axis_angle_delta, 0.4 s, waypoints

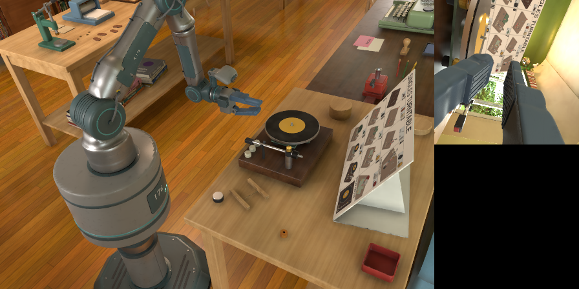R 462 266 143, 94 -33 1, -1 -1 100, 17. Base. Camera 663 -803 876, -25 73 -63, 97 24 -10

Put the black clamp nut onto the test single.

position: -2.1 -5.9 3.0; rotation: 0.68 0.14 -0.72 26.7
base: 0.0 0.0 0.0
